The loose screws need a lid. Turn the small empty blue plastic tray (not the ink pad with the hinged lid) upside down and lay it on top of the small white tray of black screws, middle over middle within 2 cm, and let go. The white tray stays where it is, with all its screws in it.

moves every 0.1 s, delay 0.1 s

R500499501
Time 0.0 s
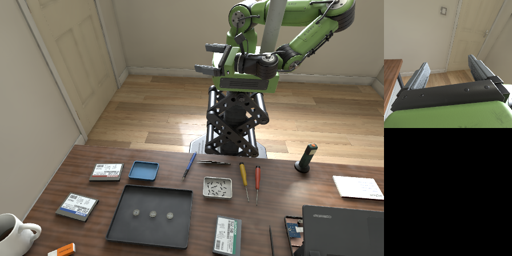C542 R507587441410507544539464585094e610549435

R499501501
R499506501e500508499
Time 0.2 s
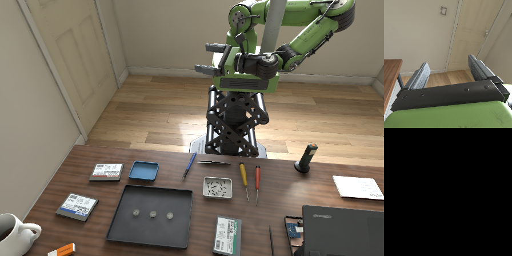C542 R507587441410507544539464585094e610549435

R499514501e500514499
R500520501e499520499
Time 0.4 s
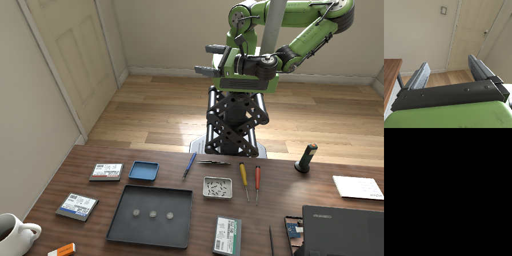C542 R507589441410507544539464585094e610550435

R500524501e499523499
R500523501e500524500
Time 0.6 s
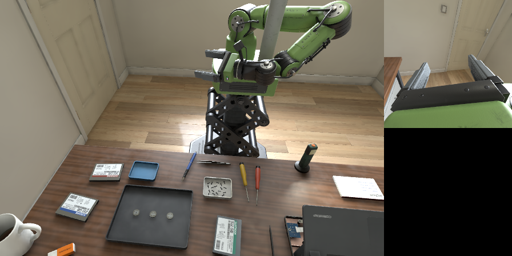C542 R507594441410507544539464585094e610554434

R499520501e500522500
R499519501e500520500
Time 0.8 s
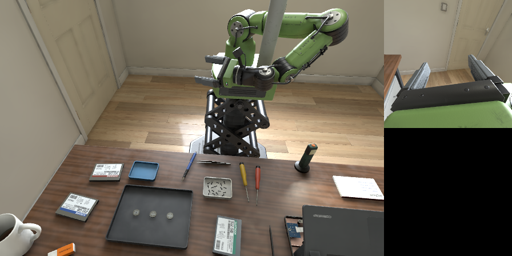C542 R507599441410507544539464585094e610559434

R499519501e500520500
R500519501e500521500
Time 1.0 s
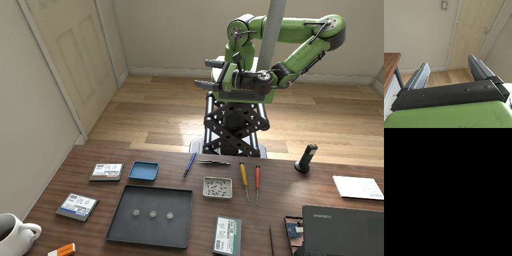C542 R507604441410507544539464585094e610564434

R500519501e500520500
R500518501e500519500
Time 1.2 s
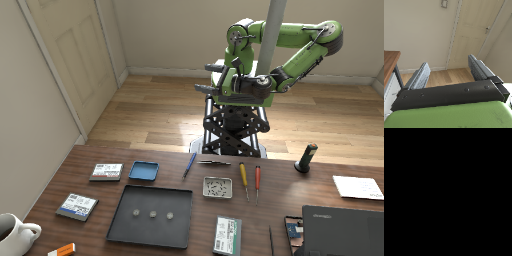C542 R507608441410507544539464585094e610568434

R499518501e500519500
R499519501e500520500
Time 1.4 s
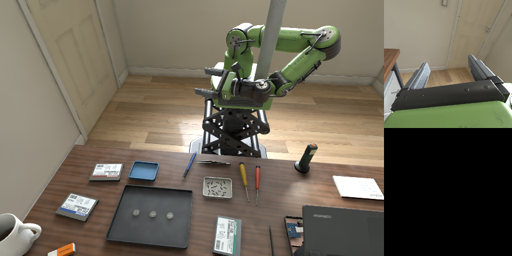C542 R507612441410507544539464585094e610572434

R500519501e500520500
R500515501e500517501
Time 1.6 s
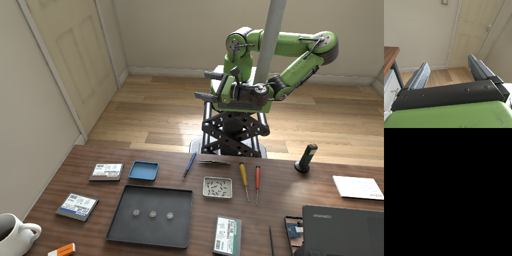C542 R507616441410507544539464585094e610576434

R500508501e500511502
Re500505501
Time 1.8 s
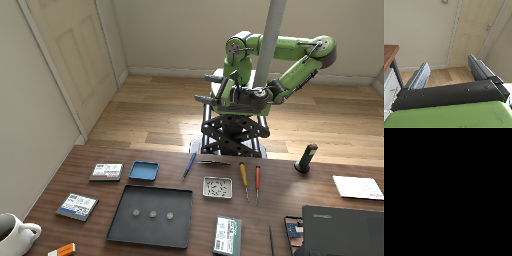C542 R507619441410507544539464585094e610580435

hold
hold
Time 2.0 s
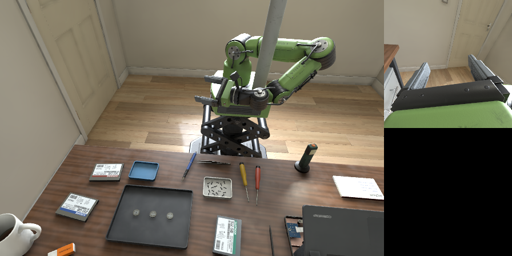C542 R507619441410507544539464585094e610581435

hold
hold
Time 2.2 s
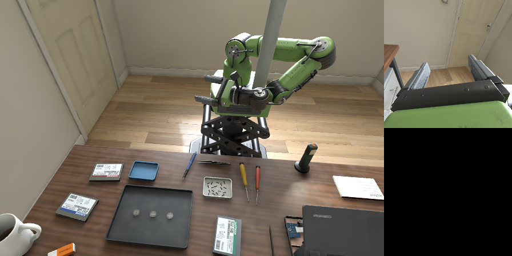C542 R507619441410507544539464585094e610581435

R505499496498499498500
R512497489497499496500
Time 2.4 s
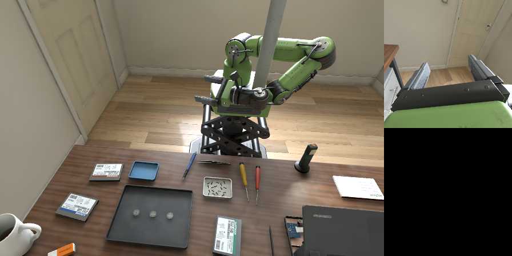C542 R507619441410507544539464585094e610581435

R523494478495498494500
R532493470493496492500
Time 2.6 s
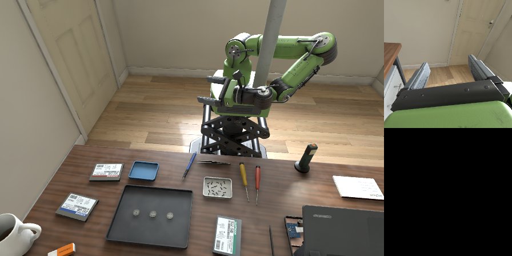C542 R511619438410511543537465586094e611578437

R538492466491496490500
R540491467490496488500
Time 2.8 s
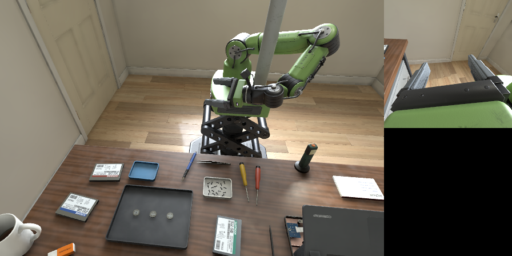C542 R518617431410520539531468589094e612572441

R542492473490497486500
R543493481490499485500
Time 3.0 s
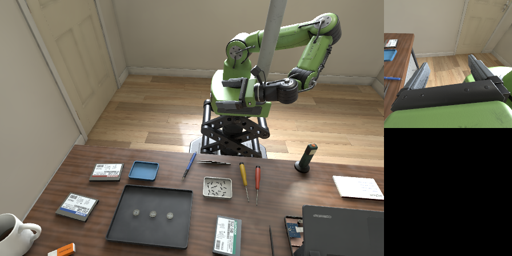C542 R527615424411531534526472592094e613566446

R544494487490500485500
R544494491490500484500
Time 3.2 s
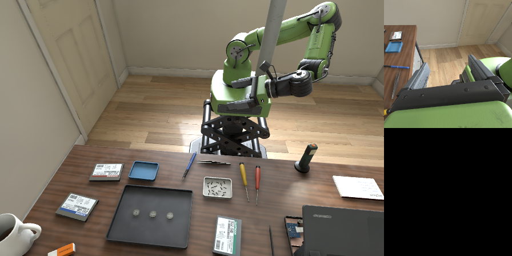C542 R536614420415543531523476594094e611558450

R545493495490500483500
R546491499490501482500
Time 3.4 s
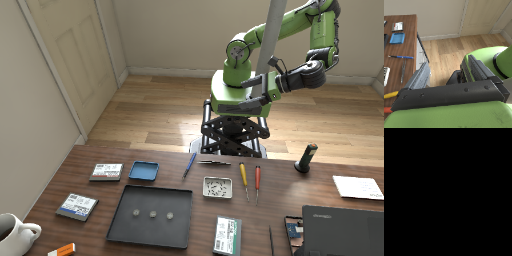C542 R546613418421554528520480596094e609551455

R547489503492501482500
R548487507493501481500
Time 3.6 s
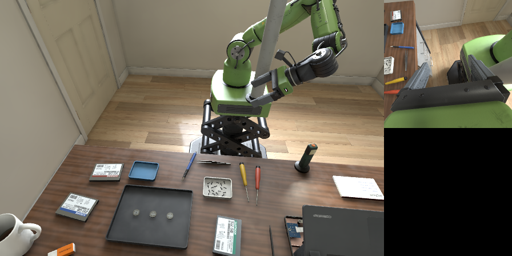C542 R556611418428566524518485597094e605544460

R547485511493501481500
R547482514493501481500e458468515
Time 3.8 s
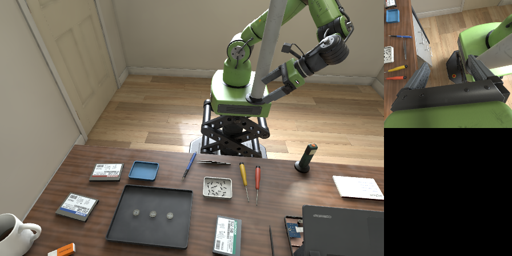C542 R566608420438576520516487598094e599537464

R545478519494500482500e457472514
R543475524495500482500e457476515
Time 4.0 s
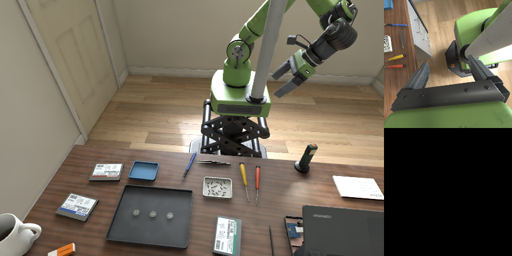C542 R576605423449584516515490598094e591530468

R540472528495500483500e458480517
R536469532495500483500e459483518
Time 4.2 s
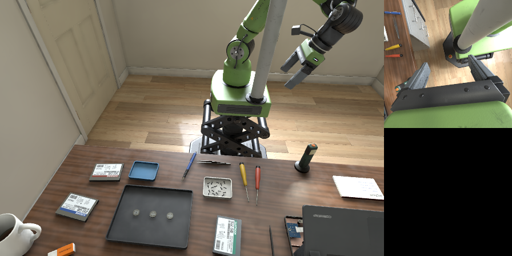C542 R585599428460591513513492599094e582525471

R530467536495500484500e458485521
R522466539495499486500
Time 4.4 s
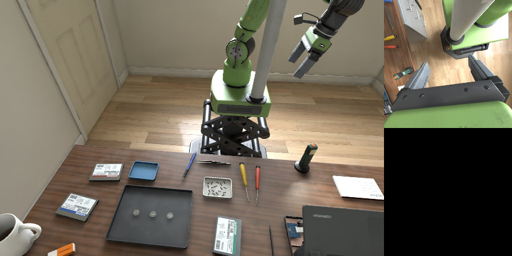C542 R592593435471595509512494599094e573521475

R515465541494499487500
R508464542494500488500e458495538
